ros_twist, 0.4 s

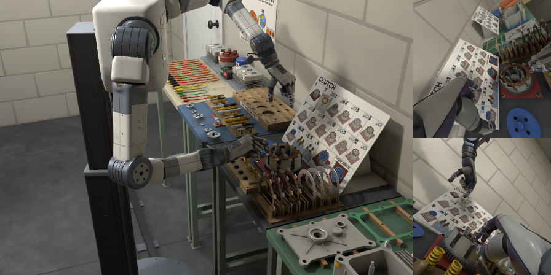R 451 -11 950, 82 21 -53, 51 15 85, 9, tips 15 34 124, 25 58 125, 7 58 125, -10 41 59, -22 41 53. L 531 172 1063, 0 0 -100, -76 64 0, 50, tips 15 -2 125, 15 -92 126, 7 -43 74, -10 -41 66, -22 -39 59. Base. Camera 291 -1412 1746, -2 89 -46, 100 1 -2

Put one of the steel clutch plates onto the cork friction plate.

right_twist: {linear: {x: 0.029, y: 0.009, z: 0.003}, angular: {x: 0.00, y: 0.00, z: 0.00}}
right_gripper: {position: 0.010}
right_thumb: {thumb_x: 0.000, thumb_y: 0.000, thumb_z: 0.000}
right_index: {index_x: -0.002, index_y: 0.003, index_z: 0.000}
right_middle: {middle_x: 0.000, middle_y: 0.003, middle_z: 0.002}
right_ring: {ring_x: 0.000, ring_y: 0.000, ring_z: 0.006}
right_little: {little_x: 0.002, little_y: 0.001, little_z: 0.007}
left_twist: {linear: {x: 0.000, y: 0.000, z: 0.000}, angular: {x: 0.00, y: 0.00, z: 0.00}}
left_gripper: {position: 0.051}
left_thumb: {thumb_x: 0.000, thumb_y: 0.000, thumb_z: 0.000}
left_index: {index_x: 0.000, index_y: 0.000, index_z: 0.000}
left_middle: {middle_x: 0.000, middle_y: 0.000, middle_z: 0.000}
left_ring: {ring_x: 0.000, ring_y: 0.000, ring_z: 0.000}
left_little: {little_x: 0.000, little_y: 0.000, little_z: 0.000}
cmd_vel: {linear: {x: 0.000, y: 0.000}, angular: {z: 0.000}}
